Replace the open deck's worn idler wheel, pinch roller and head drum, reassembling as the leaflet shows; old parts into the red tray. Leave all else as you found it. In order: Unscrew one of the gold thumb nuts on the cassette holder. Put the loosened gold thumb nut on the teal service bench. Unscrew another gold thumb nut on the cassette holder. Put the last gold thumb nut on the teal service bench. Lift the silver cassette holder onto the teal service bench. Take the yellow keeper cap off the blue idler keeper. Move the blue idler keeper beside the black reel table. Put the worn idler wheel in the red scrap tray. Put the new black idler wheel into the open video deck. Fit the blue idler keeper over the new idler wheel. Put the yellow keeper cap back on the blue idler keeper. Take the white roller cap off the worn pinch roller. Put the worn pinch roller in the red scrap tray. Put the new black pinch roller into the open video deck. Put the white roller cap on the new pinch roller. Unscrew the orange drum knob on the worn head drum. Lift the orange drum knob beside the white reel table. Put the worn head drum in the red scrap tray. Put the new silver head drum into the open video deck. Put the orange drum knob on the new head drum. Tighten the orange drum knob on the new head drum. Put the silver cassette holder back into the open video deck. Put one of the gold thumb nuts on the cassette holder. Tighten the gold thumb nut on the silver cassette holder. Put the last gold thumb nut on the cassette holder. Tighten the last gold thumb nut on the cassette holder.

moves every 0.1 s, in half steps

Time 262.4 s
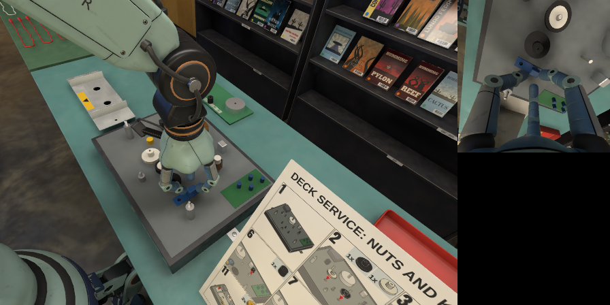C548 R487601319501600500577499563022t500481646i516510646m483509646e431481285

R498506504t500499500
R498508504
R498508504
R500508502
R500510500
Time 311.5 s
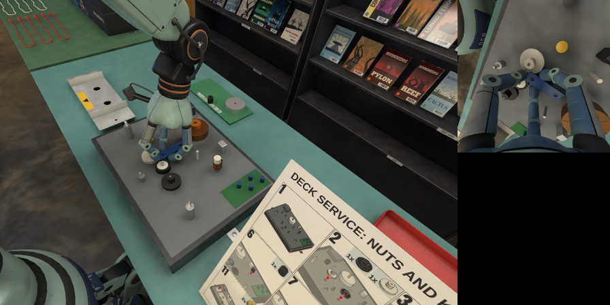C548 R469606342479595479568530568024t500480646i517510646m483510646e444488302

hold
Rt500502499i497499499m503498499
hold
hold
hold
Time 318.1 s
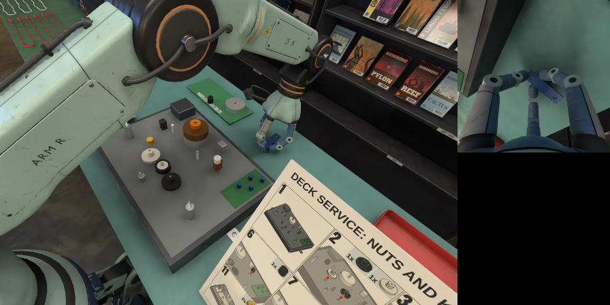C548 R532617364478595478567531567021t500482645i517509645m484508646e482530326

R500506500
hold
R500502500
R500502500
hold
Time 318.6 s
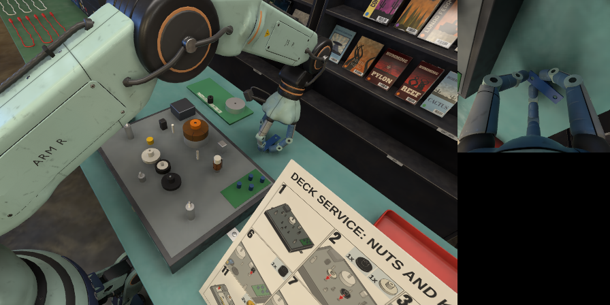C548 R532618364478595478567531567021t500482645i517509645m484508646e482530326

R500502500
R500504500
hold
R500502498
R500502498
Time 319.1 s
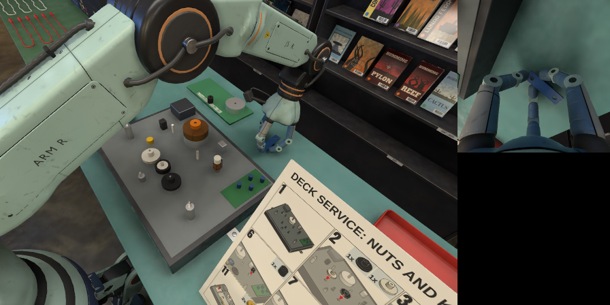C548 R532619364478595478567531567021t500482645i517509645m484508646e482530326

R500502500
R500502500
R500500500
hold
hold
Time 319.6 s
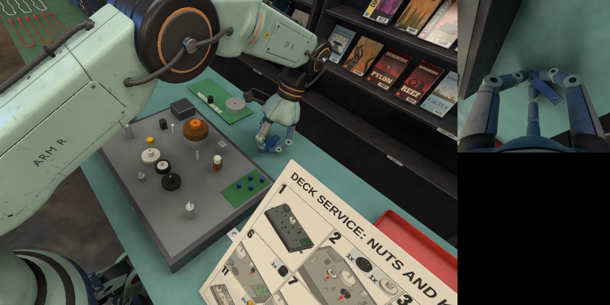C548 R532619364478595478567531567021t500482645i517509645m484508645e482530326

hold
hold
hold
R500498500t500499500i499500500m500501500
Rt500495501i503503501m497503501
R500498498t500493501i505503501m495504501
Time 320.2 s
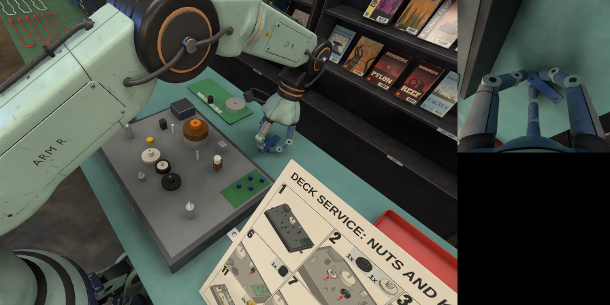C548 R532619364478595478567531567025t500479646i518510646m482510646e482530326

Rt500491501i508506501m491506501
R500498500i506504501m493504501
R500498502t500493500i507504500m492505500
R500498502t500494500i506504500m493505500
R500496500t500493500i507504500m493505500
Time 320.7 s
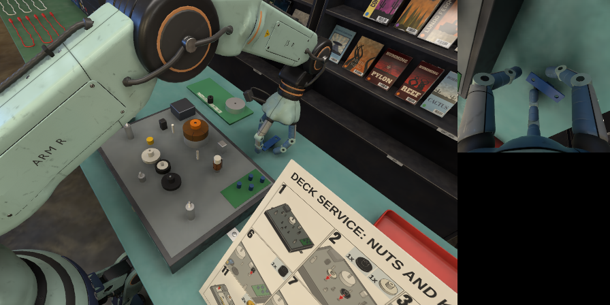C548 R532618364478595478567531567049t500468646i528516646m472516646e482530326

Rm495503500
R500498500m498501500
Ri501500500
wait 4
R500500504
R503500510
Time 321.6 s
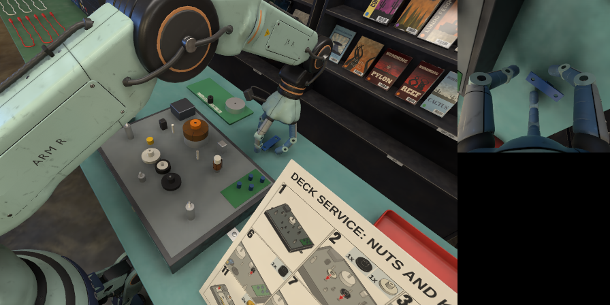C548 R532618365478595478567531567056t500464646i531518647m469518647e482530326

R503500512
R501500510
R501500512
R501500512
R501500508
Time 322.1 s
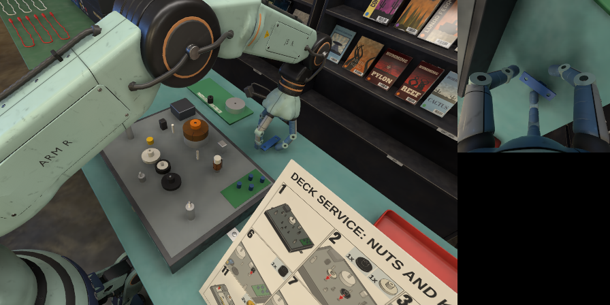C548 R532618368478595478567531567056t500464646i531518647m469518647e483533328

R498500506
R496498504
R496496504
R496496502
R496496502
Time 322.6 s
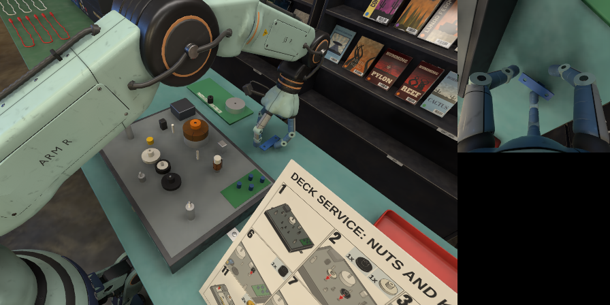C548 R531617369478595478567531567056t500464646i531518647m469518647e482533328

R496498504
R496498504
R496498504
R494498504
R494498504
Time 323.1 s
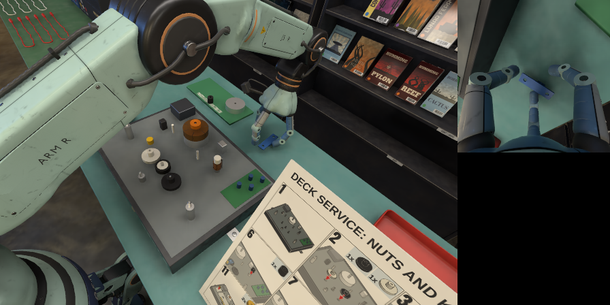C548 R530617370478595478567531567056t500464646i531518647m469518647e481532328

R496496504
R498498502
hold
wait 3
R500500498
R502500494500498500500
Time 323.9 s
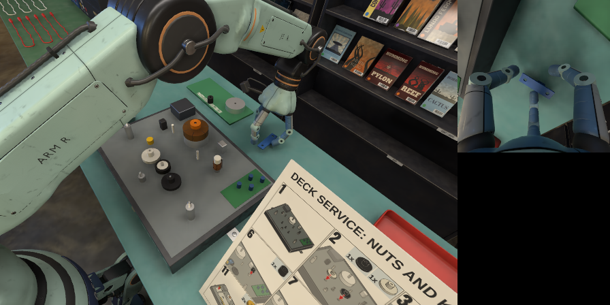C548 R530616370478595478567531567056t500464646i531518647m469518647e481532329

R503500490
R503502488500498500500
R503502486500498500500
R501502484500498500500
R497502482500496500500t500503499i495498499m504497499
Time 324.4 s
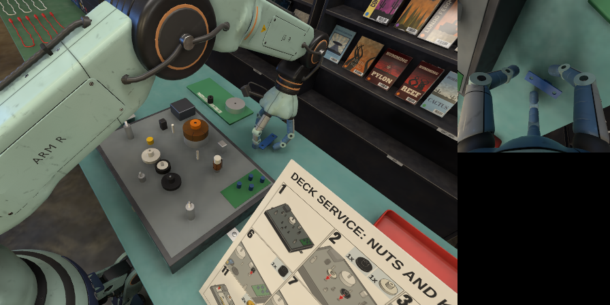C548 R530617366479595478566531569056t500464646i531518647m469518647e481530327

R495502484t500504500i496498500m504497500
R493502488500498500500t500502499i497498499m503498499
R491502491500498500500t500503499i497498499m503498499
R493502492500498500500t500500501i499500500m501500500
Rt500502500i497498500m503498500
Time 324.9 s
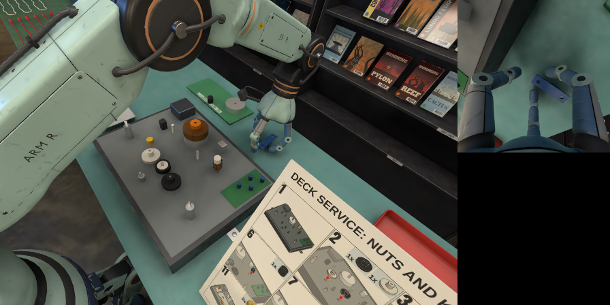C548 R529617363479595478564531570047t500468646i527516646m473516646e480526325

hold
Rt500504500i497498501m503498501
Ri498499501m503499501
Rt500503501m502499501
Rt500501500i497499499m502499499
Rt500503499i495497498m505497498
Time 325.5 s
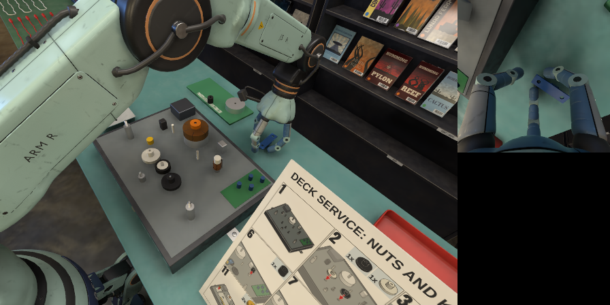C548 R529617363479595478564531570038t500472646i523513647m477513647e480526325

R500502500t500501500i498499500m502499500
Rt500503499i497498499m503498499
Rm502499500
Rt500501500i499500500m501500500
Rt500501500i498499500m502499500
Rt500500501i502501501m498501501
Rt500501500i498499500m502498500
Rt500502501i500500501m500500501
Rt500501499i498498499m503498499
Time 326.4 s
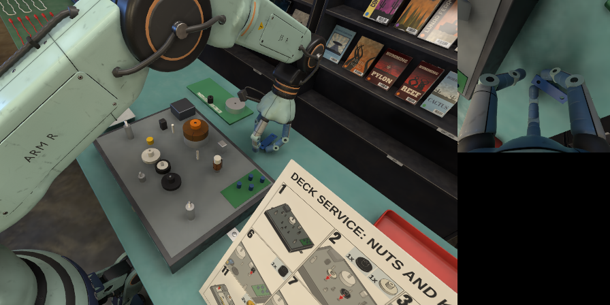C548 R529618363479595478564531570028t500477646i519511646m482511646e480526325

Rt500502501i500500501m499501501
Rt500502499i497498499m503498499
Rt500501501i501501501m499501501
hold
Ri501501501m499500501
Rt500503499i496497499m505497499
Ri495497498m505497498
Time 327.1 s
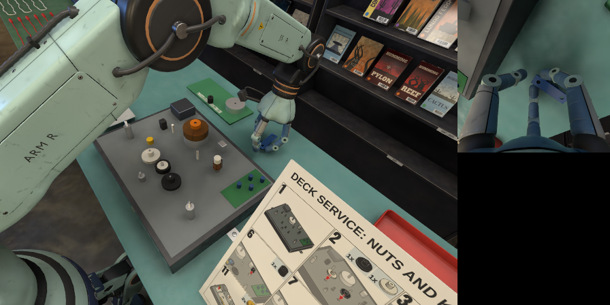C548 R529618363479595478564531570024t500479646i518510646m483509647e480526325

Ri498499499m503499499
Rt500500501i500501500m499501500
Rt500499501i501501501m498502501
Ri500501501
hold
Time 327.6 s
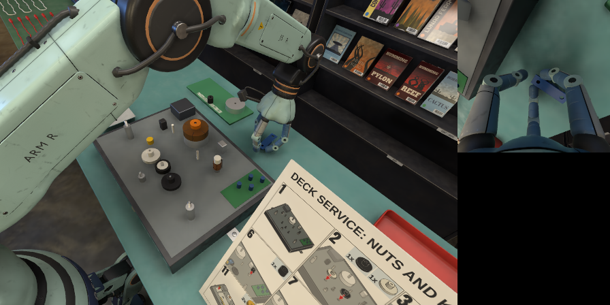C548 R529618363479595478564531570025t500480647i518510647m482510647e480526325

hold
R500502500
hold
Rm501500500
Rt500501500i498499499m502499499
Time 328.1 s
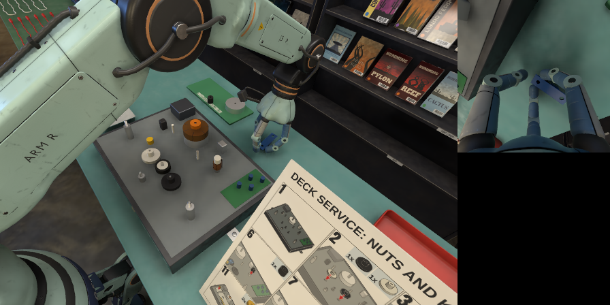C548 R529618363479595478564531570025t500480647i518510647m482510647e480526325

Rt500504499i495497498m505497498
Rt500501500i499499500m501499500
Rt500503499i496498498m505498498
Rt500499500i499500500m501501500
hold
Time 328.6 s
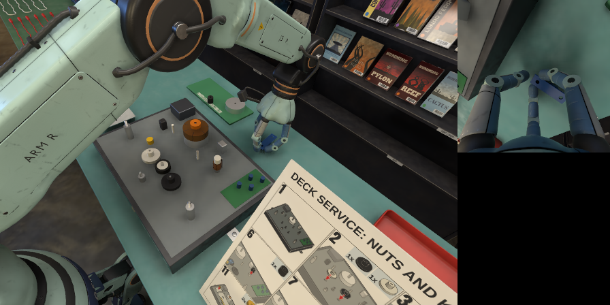C548 R529618363479595478564531570021t500482646i517509647m483509646e480526325

Ri499501500
hold
Rm502500500
Ri498500500
hold
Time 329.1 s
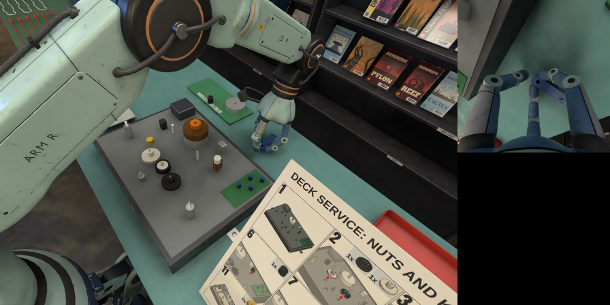C548 R529618363479595478564531570023t500481646i517510647m483510647e480526325

hold
Rt500501500
Rt500502500i495498498m505498498
Rt500502499i494497497m506497497
Rt500502499
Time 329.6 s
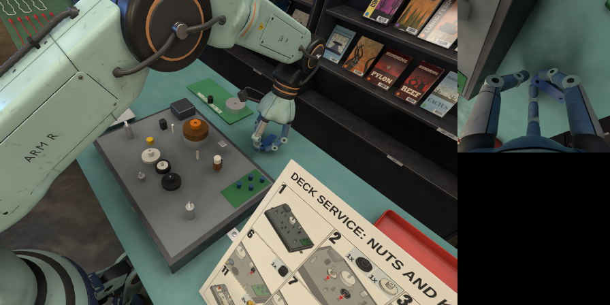C548 R529618363479595478564531570019t500483646i516508647m484508646e480526325

Ri495498498m505498498
R500498500
R500496500
R500494502
R502492502
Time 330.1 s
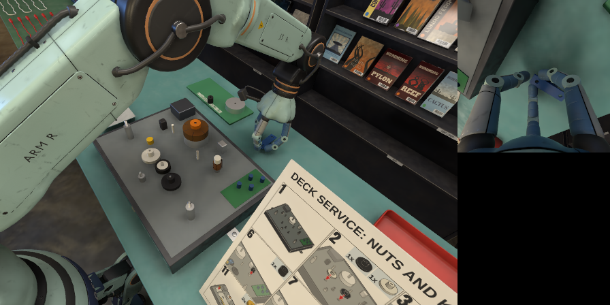C548 R529617364479595478564530570019t500484645i516508646m484508646e480526325

R502490502
R502490502
R502490502
R502490502
hold
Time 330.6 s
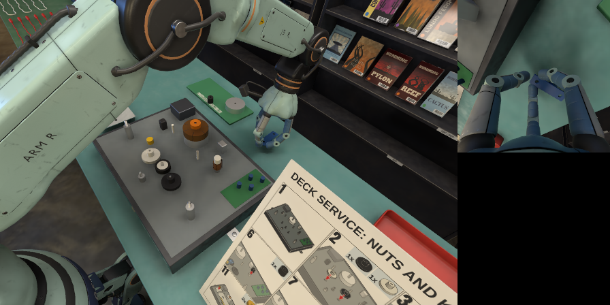C548 R529614364479595478564530570019t500484645i516508646m484508646e480526325

hold
R500500500
hold
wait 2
Rt500499501i496500499m504500499
Ri497500499m503500499
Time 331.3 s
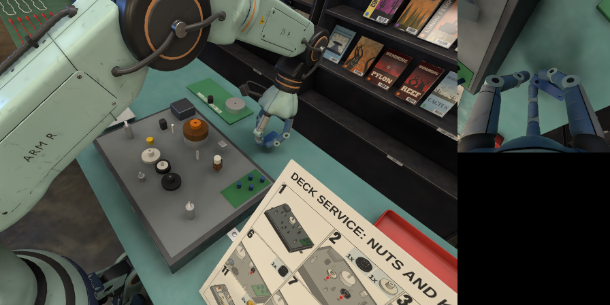C548 R529614364479595478564531570019t500483646i516508647m484508646e480526325

Rt500499500
Rt500499500m503500499
Ri497500499
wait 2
Rt500499500
Rm502500499
Ri498500499
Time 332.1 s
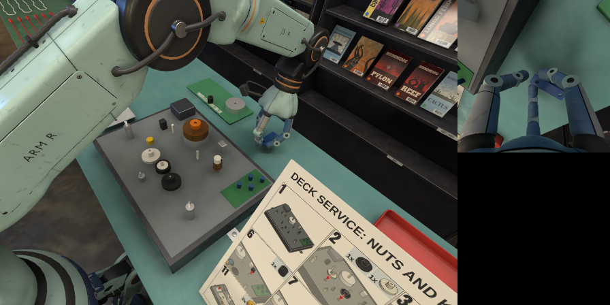C548 R529614364479595478564531570021t500482646i517508647m483508646e480526325

hold
hold
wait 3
R500498500
hold
R500498500
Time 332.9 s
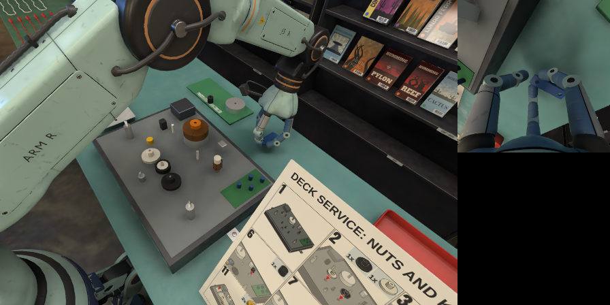C548 R529614364479595478564531570021t500482646i517508646m483508646e480526325

hold
R500498500
R500498500
R500498500
R500498500
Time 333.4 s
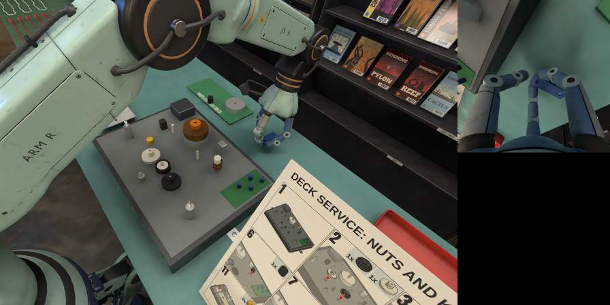C548 R529613364479595478564531570021t500482646i517508646m483508646e480526325

hold
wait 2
R500498500
hold
hold
R500498500
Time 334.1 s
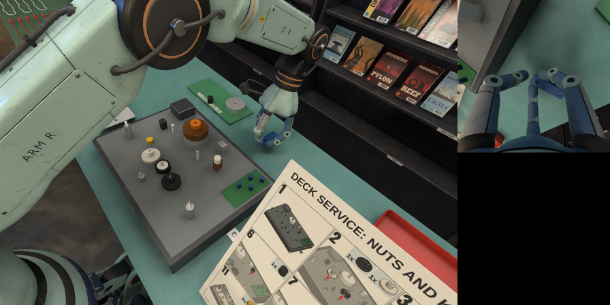C548 R529613364479595478564531570021t500482646i517508646m483508646e479526325

hold
R500498500
R500498500
hold
R500498502
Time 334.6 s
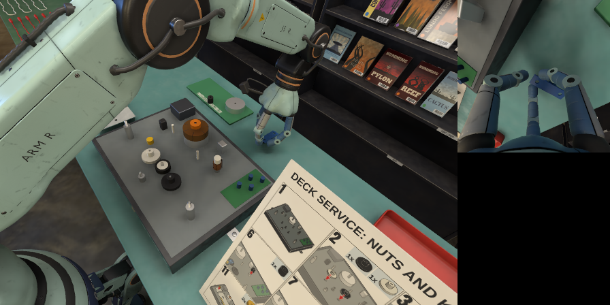C548 R529612364479595478564531570021t500482646i517508646m483508646e479525325

hold
R500498500
R500498498
hold
R500498500
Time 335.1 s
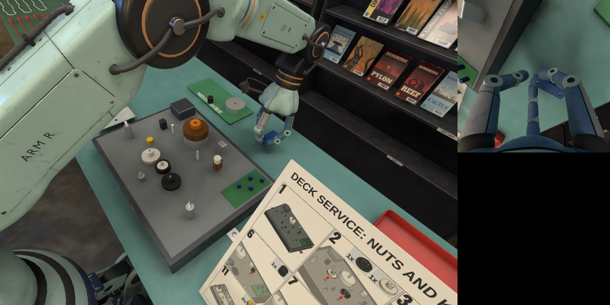C548 R529612364479595478564531570021t500482646i517508646m483508646e479525325

hold
hold
hold
R500498500
hold
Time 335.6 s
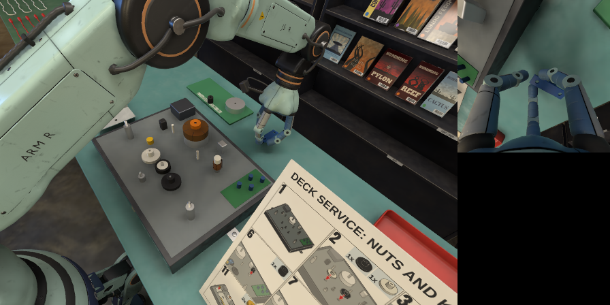C548 R529612364479595477564531570021t500482646i517508646m483508646e479525325

R500498500
R500498500
R500496500
R498496500
hold
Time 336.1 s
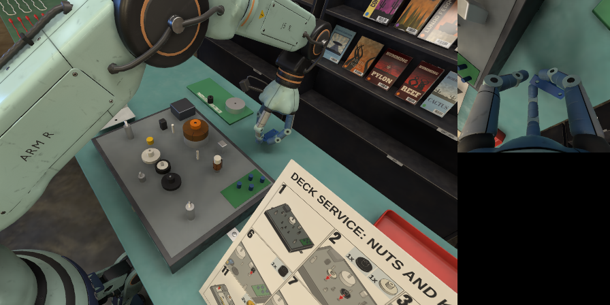C548 R529611364479595478564531570021t500482646i517508646m483508646e479525325

hold
hold
R500498500
hold
R502498500
R502498500
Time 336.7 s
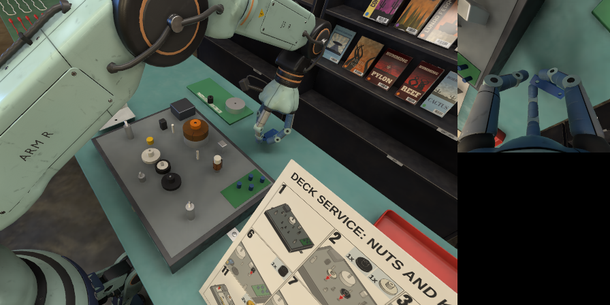C548 R529610364479595478564531570021t500482646i517508646m483508646e479525325

R500498500
R498498500
hold
R500498500
hold
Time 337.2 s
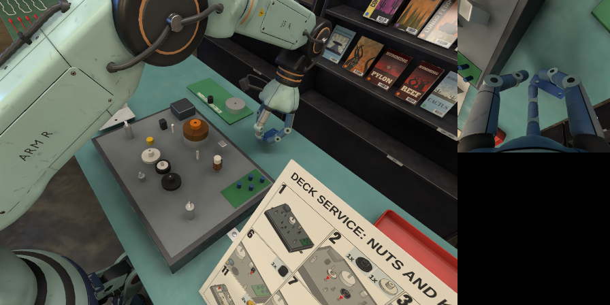C548 R529610364479595478564531570021t500482646i517508646m483508646e479524325

hold
hold
R500498500
hold
R500498500
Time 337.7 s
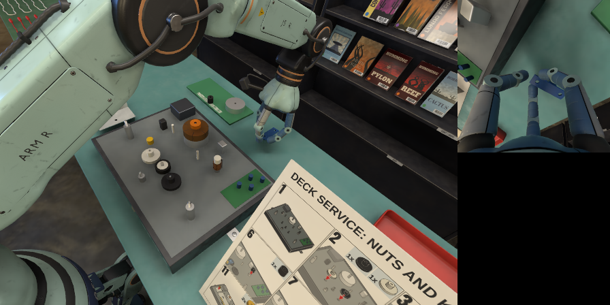C548 R529610364479595478564531570021t500482646i517508646m483508646e479524325

R502498500
hold
R500498500
hold
hold
